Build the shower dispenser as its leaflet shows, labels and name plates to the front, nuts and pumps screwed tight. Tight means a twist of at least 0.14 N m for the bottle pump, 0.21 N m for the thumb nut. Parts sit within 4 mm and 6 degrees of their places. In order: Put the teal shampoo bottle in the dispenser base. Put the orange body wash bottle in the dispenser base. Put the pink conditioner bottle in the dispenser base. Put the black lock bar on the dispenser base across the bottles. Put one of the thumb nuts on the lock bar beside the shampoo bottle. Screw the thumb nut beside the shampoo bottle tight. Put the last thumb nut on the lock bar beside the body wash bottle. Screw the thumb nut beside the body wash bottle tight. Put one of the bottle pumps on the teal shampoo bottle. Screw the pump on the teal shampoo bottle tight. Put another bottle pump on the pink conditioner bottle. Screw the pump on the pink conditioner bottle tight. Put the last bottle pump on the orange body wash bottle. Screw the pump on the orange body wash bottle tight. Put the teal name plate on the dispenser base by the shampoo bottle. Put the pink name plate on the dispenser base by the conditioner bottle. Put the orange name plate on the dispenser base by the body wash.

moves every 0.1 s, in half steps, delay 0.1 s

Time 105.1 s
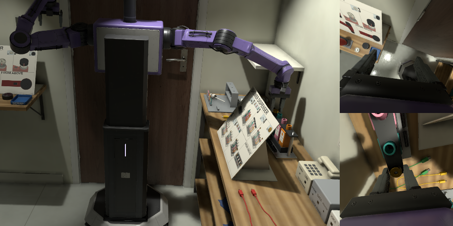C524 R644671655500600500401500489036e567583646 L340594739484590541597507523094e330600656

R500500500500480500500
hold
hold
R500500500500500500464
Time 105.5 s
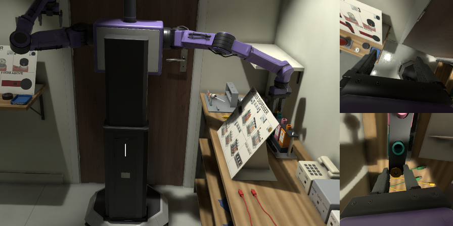C524 R644671655500600500406500467036e567586645 L340594739484590541597507523094e330600656

hold
hold
hold
R500500500500508500500
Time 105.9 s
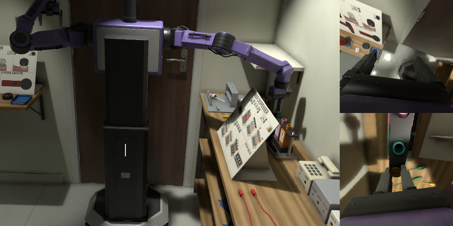C524 R644671655500600500406500467025e567586645 L340594739484590541597507523094e330600656

R500500500500544500500
R500500500500586500500e505478512
R500500500500618500500
R498500500500632500500
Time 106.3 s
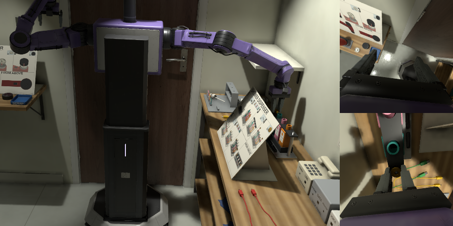C524 R644671655500600500400500495025e567584646 L339594739484590541597507523094e330600656

R498500500500636500500e511464523
R498500500500638500500
R498500500500638500500
R498500500498638500500
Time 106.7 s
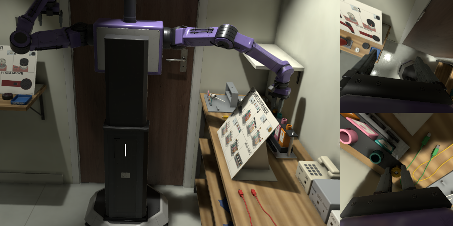C524 R644671655500600500425500566025e569578650 L340594739484590541597507523094e330600656

R498500500498638500500e514470533
R498500500500638500500
R498500500500638500500
R498500500500638500500
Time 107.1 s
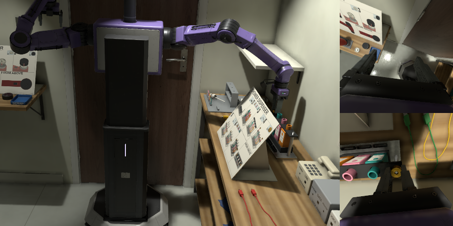C524 R644671655500600500493500600025e572573655 L340594739484590541597507523094e330600656

R498500500500638500500
R498500500500638500500
R498500500500638500500
R498500500500638500500e518488542
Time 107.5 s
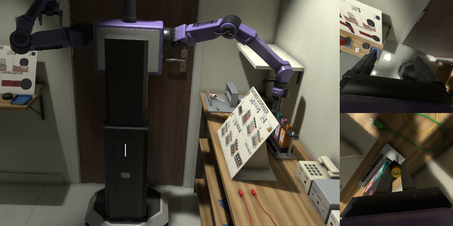C524 R644671655500600500565500576025e575569662 L340594739484590541597507523094e330600656

R498500500500640500500
R499500498500640500500
R499500498500638500500
R498500500500630500500
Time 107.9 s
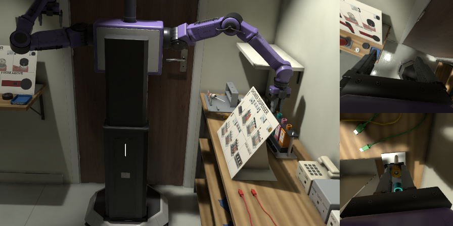C524 R644671655500600500600500507025e577567670 L340594739484590541597507523094e330600656

R498500500500594500500
hold
R499500498498520500500
hold
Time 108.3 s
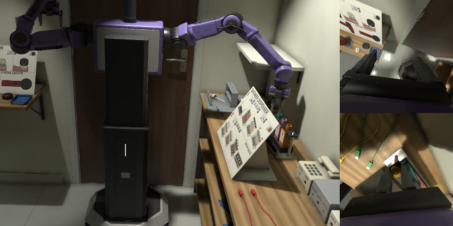C524 R644671655500600500591500458025e579567675 L340594739484590541597507523094e330600656

hold
R498500500500500500500
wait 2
R498500500500498500515
R499500498500498500511
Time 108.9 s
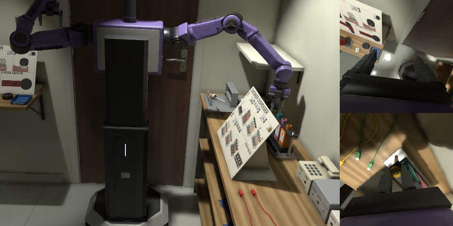C524 R644671655500600500590500456025e579567675 L340594739484590541597507523094e330600656

hold
hold
R500500502500476500500e497500489
R500500502500434500500
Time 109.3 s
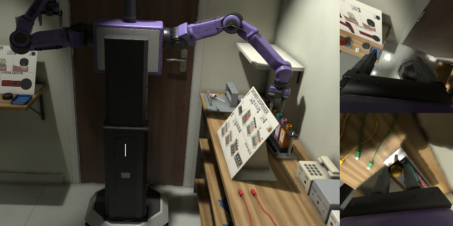C524 R644671655500600500590500456036e579567675 L339594739484590541597507523094e330600656

R500500502500396500500
R500498500500374500500
R500498500500366500500
R500500500500362500500e485512455
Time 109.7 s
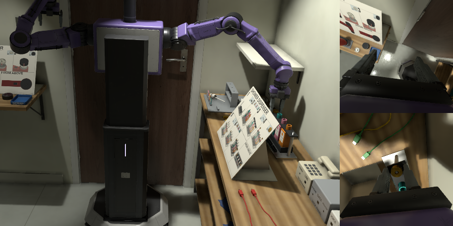C524 R644671655500600500600500492036e578567671 L340594739484590541597507523094e330600656

R500500500500362500500
R502500500500362500500
R500500498498362500500
R500500498498362500500e484522457
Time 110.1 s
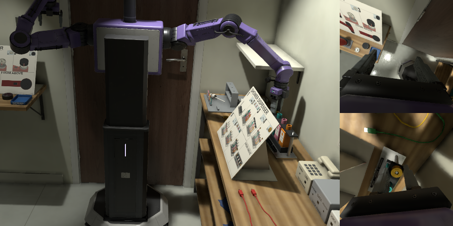C524 R644671655500600500570500572036e575569664 L340594739484590541597507523094e330600656

R500500500500362502500
R500500500500362502500
R500500500500362500500
R500500500500362500500e483530463
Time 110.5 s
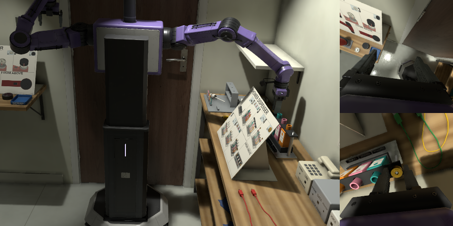C524 R644671655500600500498500600036e573573657 L339594739484590541597507523094e330600656

R500500502500362500500
R500500500500362500500
R500500500500362500500
R500500500500362500500e485536471
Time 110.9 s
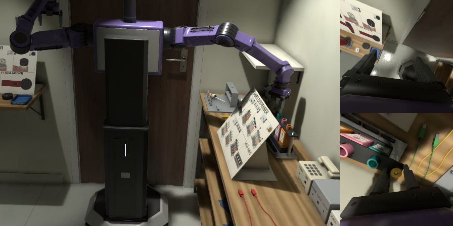C524 R644671655500600500428500569036e570577651 L340594739484590541597507523094e330600656

R500500500500362500500
R500500500498364500500e484540473
R500500500498386500500
R500500500500428500500
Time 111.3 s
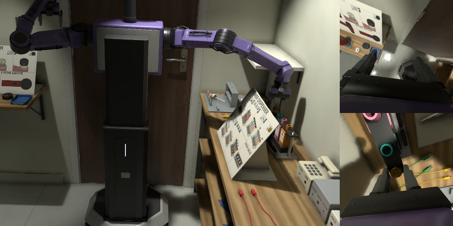C524 R644671655500600500400500508036e567583647 L340594739484590541597507523094e330600656

R500500500500466500500
hold
R500500500
hold
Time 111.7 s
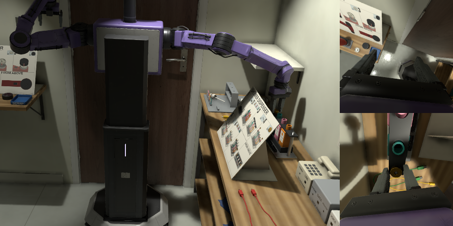C524 R644671655500600500406500467036e567586645 L340594739484590541597507523094e330600656

R500500500500500500464
hold
hold
hold
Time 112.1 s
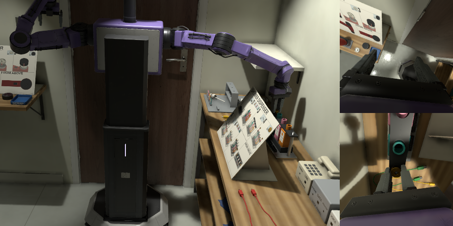C524 R644671655500600500406500467025e567586645 L340594739484590541597507523094e330600656

R500500500500524500500
R500500500500566500500
R500500500500604500500
R500500500500626500500e510468519
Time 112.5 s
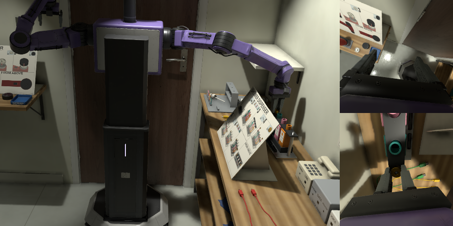C524 R644671655500600500401500486025e567585646 L339594739484590541597507523094e330600656

R500500500500634500500
R500500500500636500500
R500500500500638500500
R500500500500638500500e515468531
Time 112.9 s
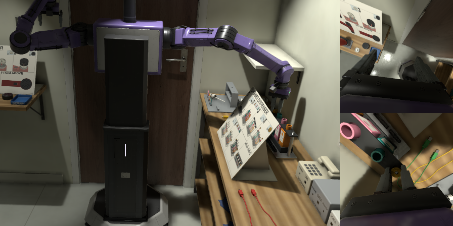C524 R644671655500600500418500558025e569579650 L339594739484590541597507523094e330600656

R500500500498638500500
R500500500498638500500
R500500498498638500500
R500500498500640500500e515476537
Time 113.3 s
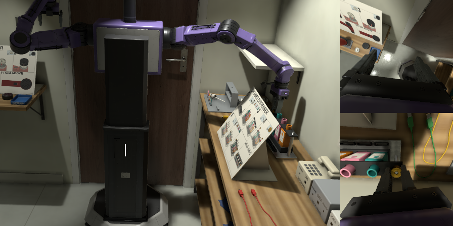C524 R644671655500600500483500599025e572574655 L340594739484590541597507523094e330600656

R500500498498640500500
R500500498498638500500
R499500498498638500500
R499500498498638500500e515484539
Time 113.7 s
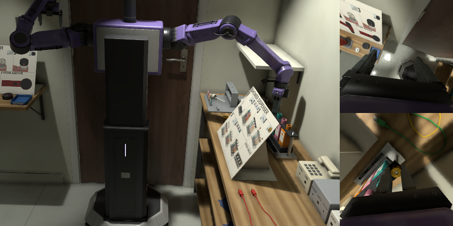C524 R644671655500600500558500581025e575570662 L339594739484590541597507523094e330600656

R499500498498638500500
R499500498498638500500
R499500498498638500500
R499500498498638500500
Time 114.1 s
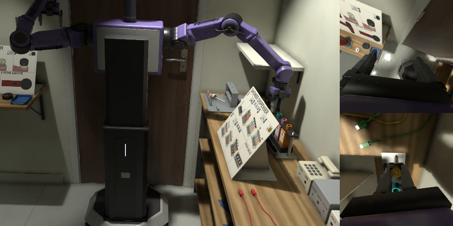C524 R644671655500600500599500517025e577568668 L340594739484590541597507523094e330600656

R499500498498614500500
R499500498498572500500
R499500498498534500500
hold
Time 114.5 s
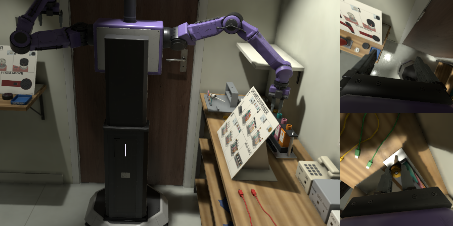C524 R644671655500600500591500459025e579567674 L340594739484590541597507523094e330600656

hold
hold
R499500498500500500514
R499500498500498500511
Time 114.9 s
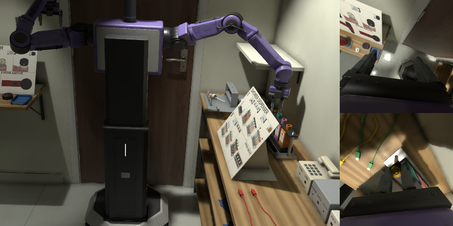C524 R644671655500600500590500456025e579567675 L340594739484590541597507523094e330600656

R500500500500498500500
hold
R500500502500492500500
R500500502500456500500
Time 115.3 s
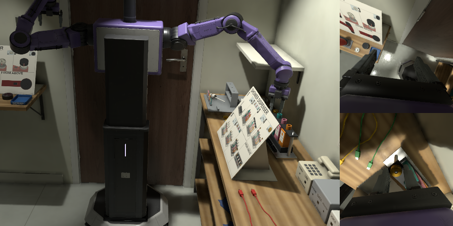C524 R644671655500600500590500457036e579567675 L340594739484590541597507523094e330600656

R500500502500414500500
R500500500500382500500e487506462
R500500498500368500500
R500500498500364500500
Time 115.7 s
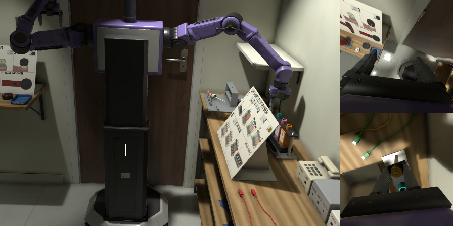C524 R644672655500600500600500502036e578567672 L340594739484590541597507523094e330600656

R500498498500362500500
R500500500500362500500
R500500500500362500500e483518454
R500500500498362501500
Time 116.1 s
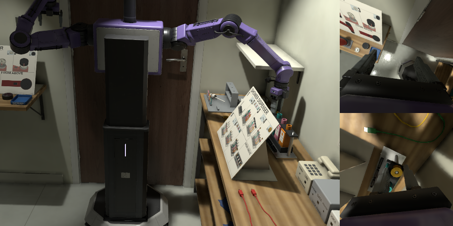C524 R644671655500600500569500572036e576569665 L340594739484590541597507523094e330600656

R500500500498362500500
R500500500500362500500
R500500500500362500500e482528458
R500500500500362502500
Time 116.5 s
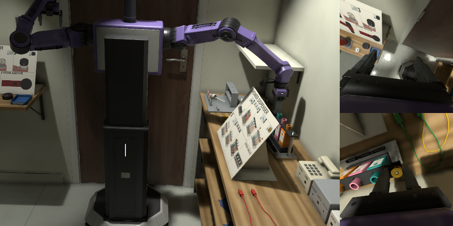C524 R644672655500600500498500600036e573572658 L340594739484590541597507523094e330600656

R500500500500362500500
R500500500500364500500
R500500500500364500500e484536467
R500500500500362500500
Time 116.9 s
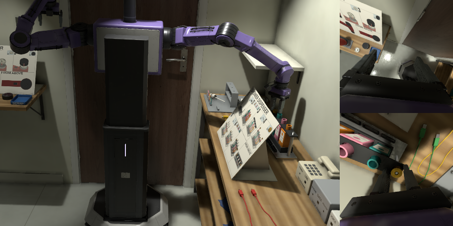C524 R644672655500600500428500570036e570577652 L340594739484590541597507523094e330600656

R500500500498362500500
R500500500498362500500e486536476
R500500500498370500500
R500500500500406500500
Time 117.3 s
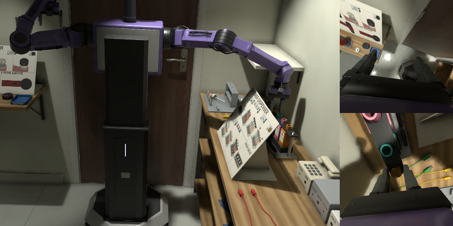C524 R644672655500600500400500499036e568583647 L340594739484590541597507523094e330600656

R500500500500448500500
hold
hold
hold
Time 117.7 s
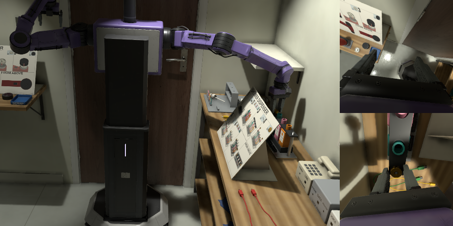C524 R644672655500600500405500467036e567586645 L340594739484590541597507523094e330600656

R500500500500500500464
hold
hold
hold
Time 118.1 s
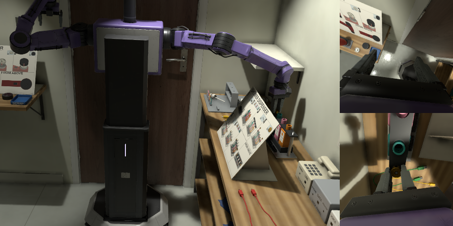C524 R644672655500600500406500467025e567586645 L340594739484590541597507523094e330600656

R500500500500508500500
R500500500500544500500
R500500500500586500500e507478512
R500500500500618500500
R500500500500632500500
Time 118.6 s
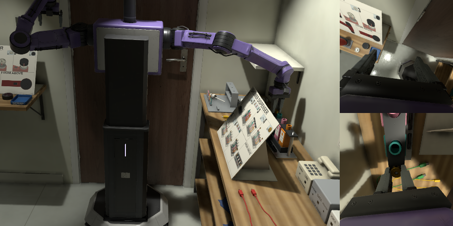C524 R644672655500600500401500487025e567584646 L339594739484590541597507523094e330600656

R500500500500636500500e513468524
R500500500500636500500
R500500500500638500500
R500500500500638500500
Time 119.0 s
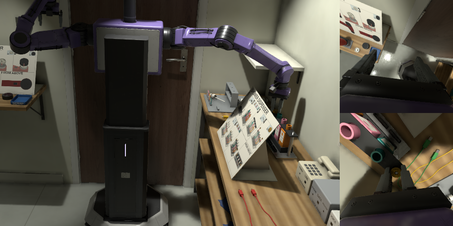C524 R644672655500600500419500558025e569579650 L339594739484590541597507523094e330600656

R500500500500638500500e514470533
R500500500500638500500
R500500498500638500500
R500500498498638500500
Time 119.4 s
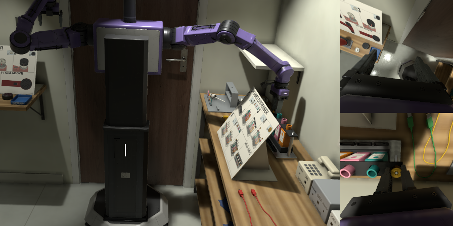C524 R644672655500600500483500599025e572574656 L340594739484590541597507523094e330600656

R500500498498638500500
R500500498498638500500e515480539
R500500498498638500500
R500500498498638500500
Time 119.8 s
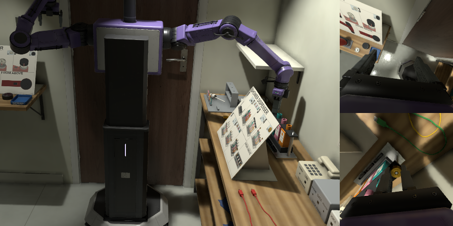C524 R644672655500600500558500582025e575570662 L340594739484590541597507523094e330600656

R499500498498638500500
R499500498498638500500
R499500498498638500500
R499500498498632500500
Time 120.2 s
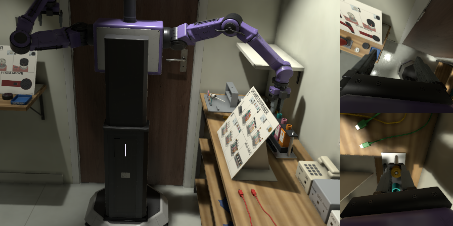C524 R644672655500600500599500517025e577568669 L340594739484590541597507523094e330600656

R499500498498596500500
hold
hold
hold
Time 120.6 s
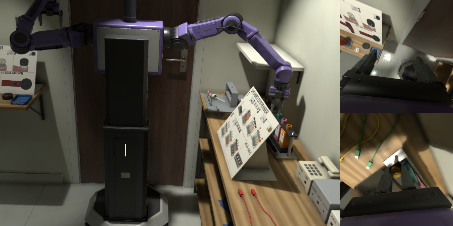C524 R644672655500600500591500459025e579567674 L340594739484590541597507523094e330600656

hold
hold
R499500498498500500515
R499500498498498500511
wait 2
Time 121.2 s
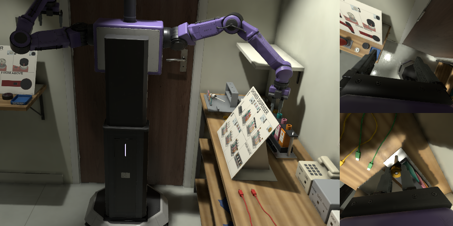C524 R644672655500600500590500456025e579567675 L340594739484590541597507523094e330600656

hold
hold
R500500500500500500500
hold
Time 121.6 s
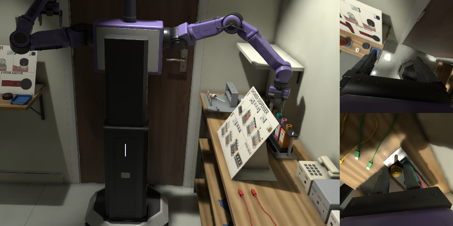C524 R644672655500600499590499456036e579567675 L340594739484590541597507523094e330600656

R501500502500476500500
R500500502500434500500e492502475
R500498500500396500500
R500498500500374500500
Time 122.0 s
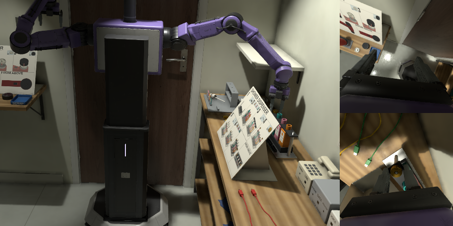C524 R644672655500600499597500475036e579567674 L340594739484590541597507523094e330600656

R500498498500364500500
R500500500500362502500
R500500500500362502500
R500500500500362502500e483518454
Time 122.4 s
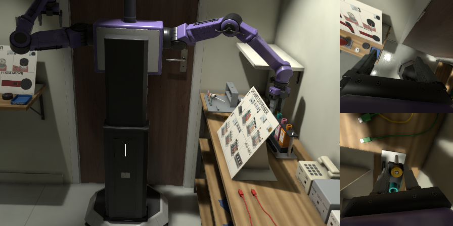C524 R644672655500600500587500549036e577568667 L339594739484590541597507523094e330600656

R500500500500362500500
R500500500500362500500
R500500500500362500500
R500500500500362500500
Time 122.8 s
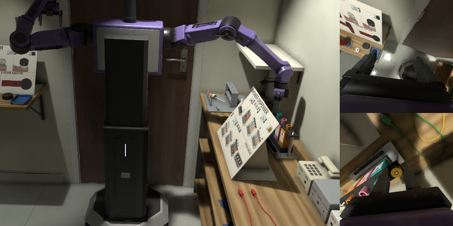C524 R644672655500600500527500596036e574571660 L340594739484590541597507523094e330600656

R500500500500362500500e485530461
R500500500500362500500
R500500500500362500500
R500500500500362500500e484534467
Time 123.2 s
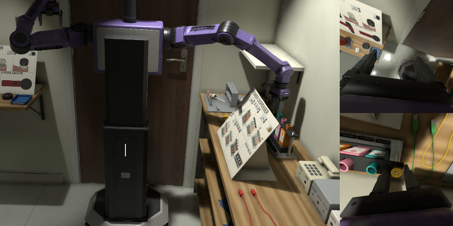C524 R644672655500600500451500587036e571575654 L340594739484590541597507523094e330600656

R500500500498362500500
R500500500498364500500
R500500500498364500500e486538474
R500500500500362502500
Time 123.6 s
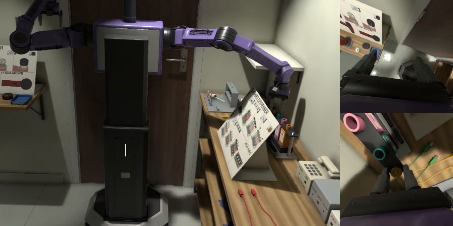C524 R644672655500600500404500528036e569580649 L340594739484590541597507523094e330600656

R500500500500386502500
R500500498500428500500
R500500500500466500500
hold
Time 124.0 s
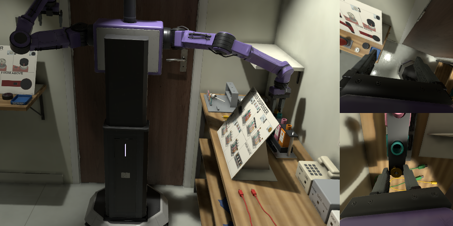C524 R644672655500600500405500470036e567586646 L340594739484590541597507523094e330600656

hold
hold
R500500500500500500464
hold
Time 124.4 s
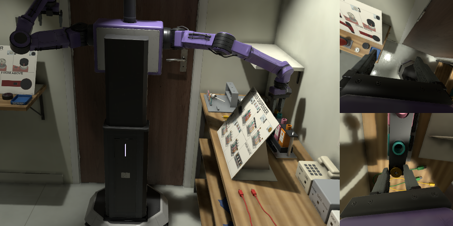C524 R644672655500600500406500467036e567586645 L340594739484590541597507523094e330600656

hold
hold
R500500500500524500500
R500500500500566500500e504486507
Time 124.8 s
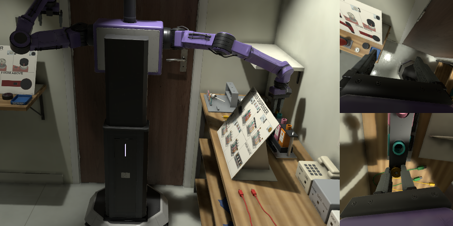C524 R644672655500600500405500467025e567586645 L340594739484590541597507523094e330600656

R500500500500604500500
R500500500500626498500
R500500500500634498500e513464522
R500500500498636500500
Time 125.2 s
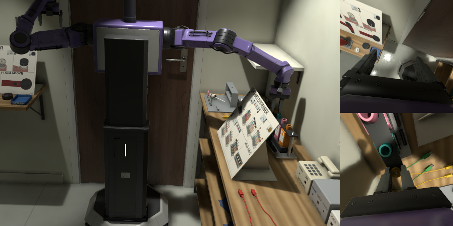C524 R644672655500600500403500523025e568583647 L339594739484590541597507523094e330600656

R500500500498638500500
R500500498498638500500e515468531
R500500498500638500500
R500500498500638500500
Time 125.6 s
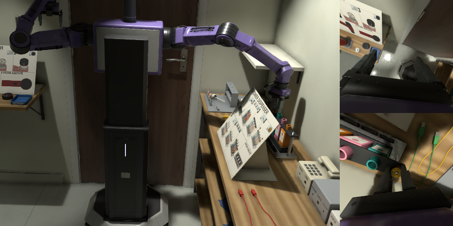C524 R644672655500600500447500585025e571577652 L339594739484590541597507523094e330600656

R500500498498638500500
R500500498498640500500e515474537
R500500498498640500500
R500500498498638500500
